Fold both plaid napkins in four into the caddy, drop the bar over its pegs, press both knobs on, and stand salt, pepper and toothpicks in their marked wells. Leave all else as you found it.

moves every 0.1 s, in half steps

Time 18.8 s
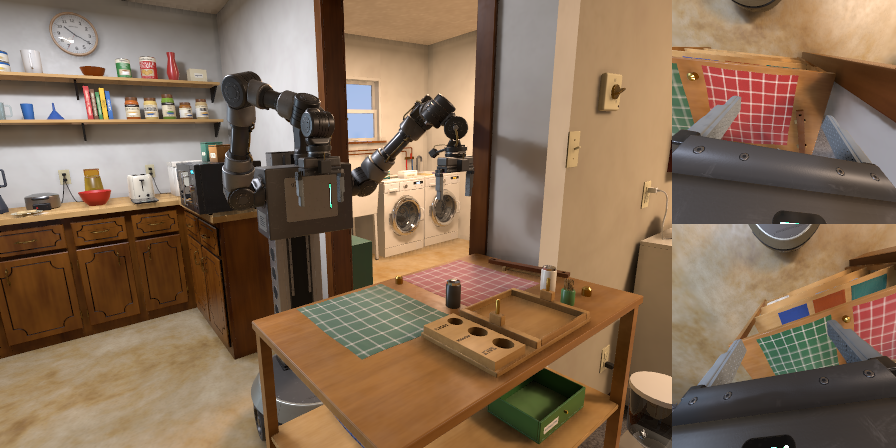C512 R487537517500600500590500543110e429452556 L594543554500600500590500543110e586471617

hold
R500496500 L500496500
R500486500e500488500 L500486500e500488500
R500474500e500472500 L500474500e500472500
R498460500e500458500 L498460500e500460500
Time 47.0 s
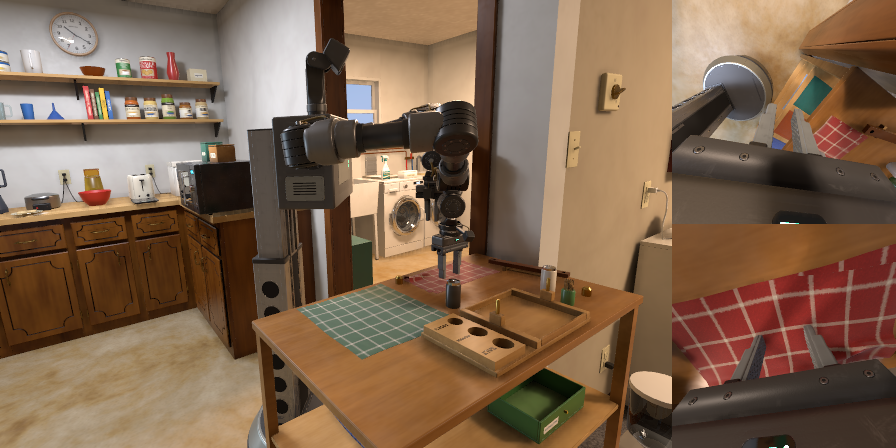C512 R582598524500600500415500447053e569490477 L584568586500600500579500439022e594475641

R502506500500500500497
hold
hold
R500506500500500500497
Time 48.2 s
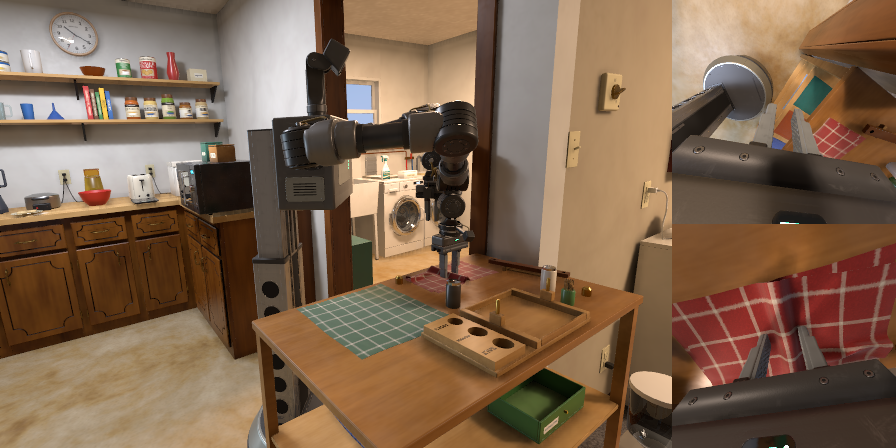C512 R582598524500600500416500446039e569490477 L584568586500600500579500439022e594475641

hold
R500504500500500500497
hold
R500506498500500500497
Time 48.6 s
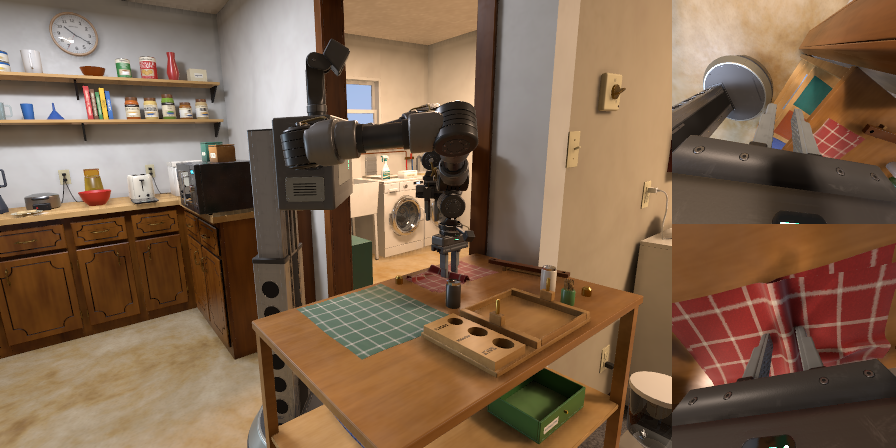C512 R582598524500600500416500446033e569490477 L584568586500600500579500439022e594475641

hold
R500504498500500500497
hold
R502506500500500500497
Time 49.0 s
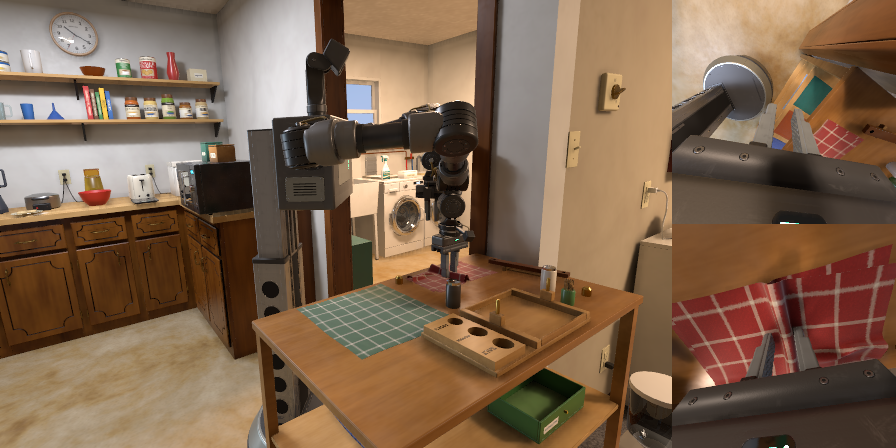C512 R582598524500600500416500446027e569490477 L584568586500600500579500439022e594475641

hold
R500504500500500500497
hold
R500506500500502500497
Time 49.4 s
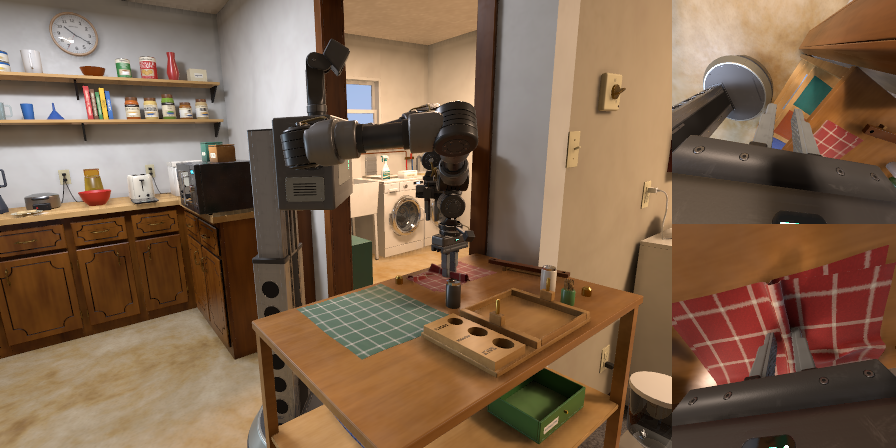C512 R582598524500600500416500446022e569490477 L584568586500600500579500439022e594475641

hold
R500504498500500500497
hold
R500506498500500500497
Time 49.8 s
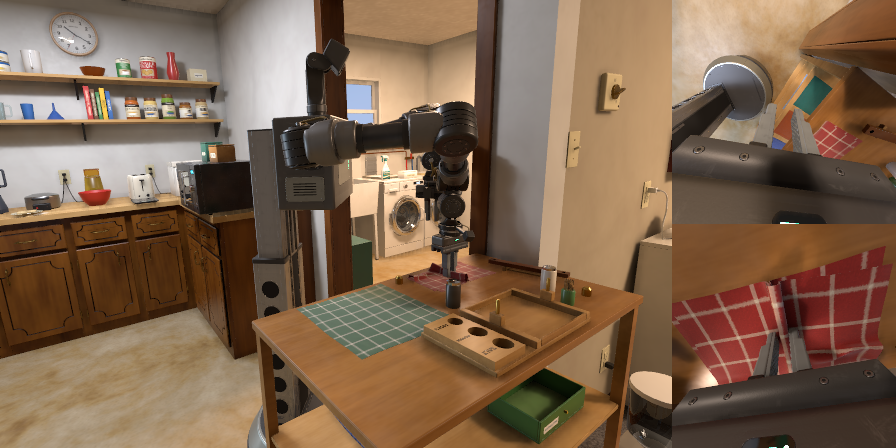C512 R582598524500600500416500446016e569490477 L584568586500600500579500439022e594475641

hold
R500504500500500500497
hold
R500506500500500500497
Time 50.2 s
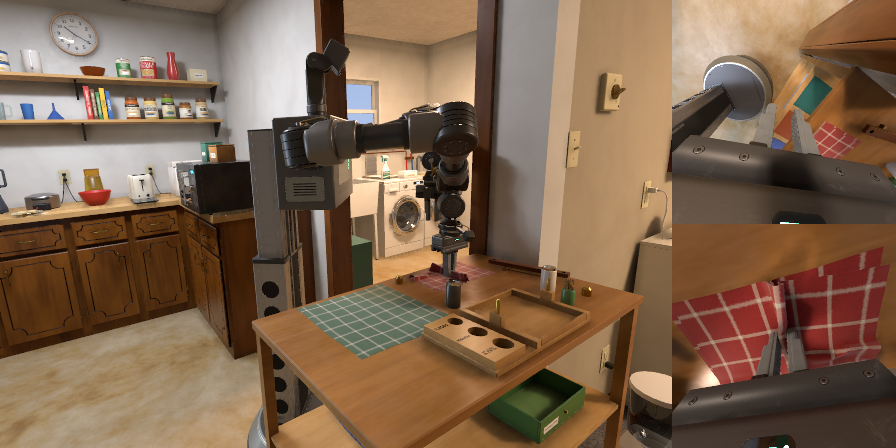C512 R582598524500600500416500446011e569490477 L584568586500600500579500439022e594475641

hold
R500506498
hold
R500506498500500502497
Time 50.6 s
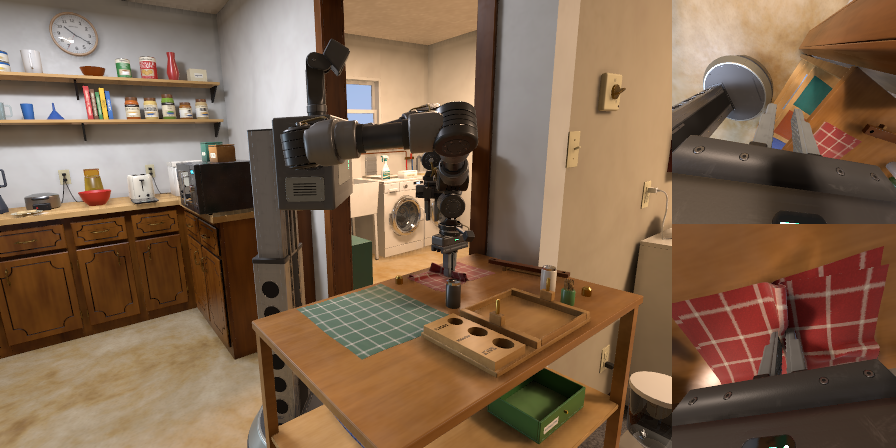C512 R582598524501600500416500446007e569491477 L584568586500600500579500439022e594475641

R500506498500500502507
R500506498500500500507
hold
hold
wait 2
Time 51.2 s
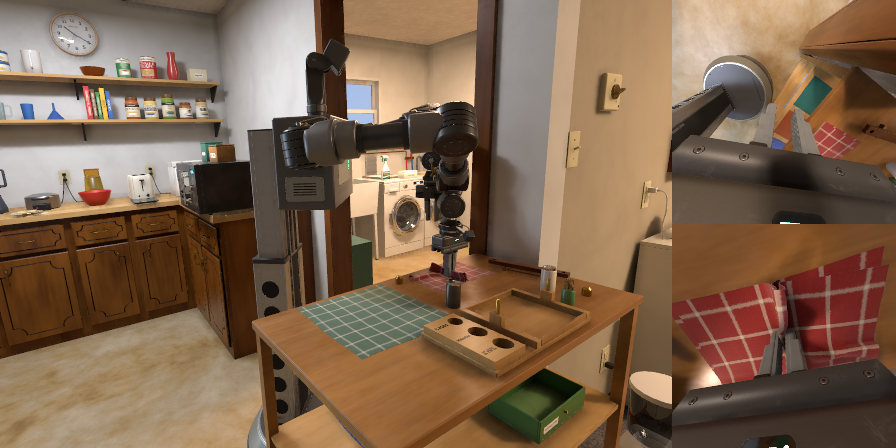C512 R582598524501600500416501446007e569491477 L584568586500600500579500439022e594475641

R500506498498500502540
R500506498498500502540
R500506498500500500540
R500504498500500500540
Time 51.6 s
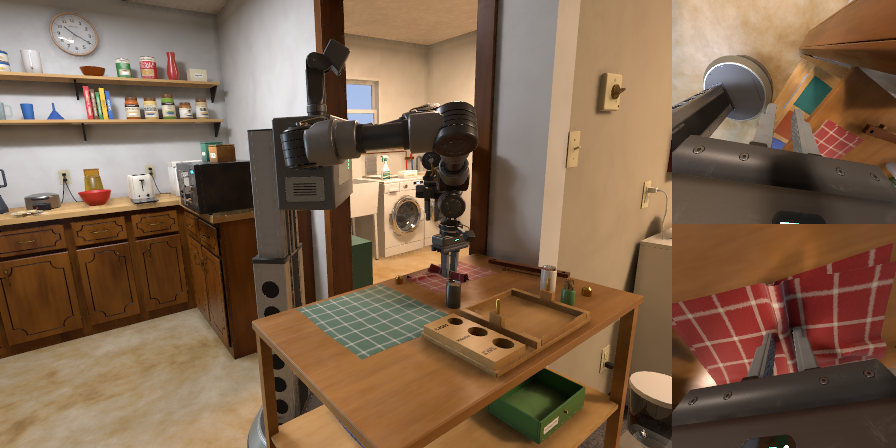C512 R582598524500600500416500446025e569491477 L584568586500600500579500439022e594475641

R500504498500500500537
hold
hold
hold
R502494500500500500497
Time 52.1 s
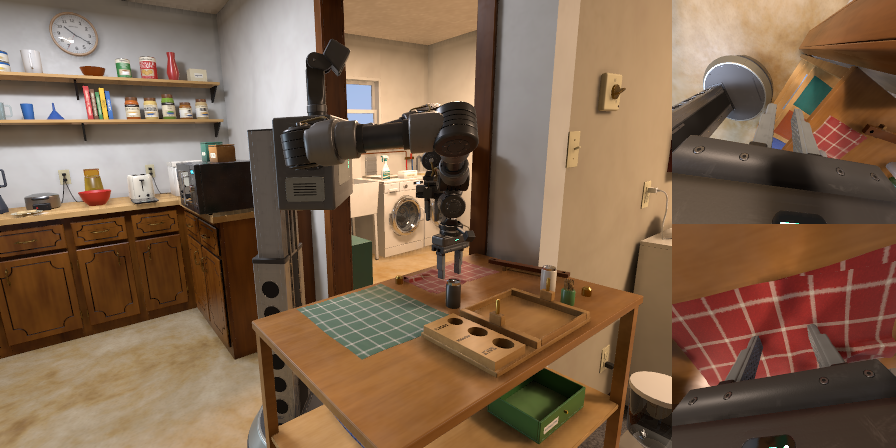C512 R582598524500600500416500446062e569491477 L584568586500600500579500439022e594475641

R504472502500498500500
R504464504500496500500
R502476504500498500497
R500492502
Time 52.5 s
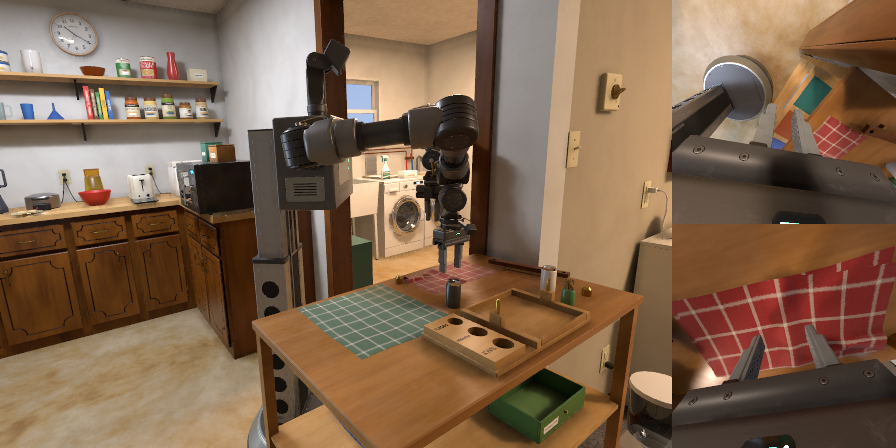C512 R583593524500600500417500445056e569487477 L584568586500600500579500439022e594475641

hold
hold
hold
hold
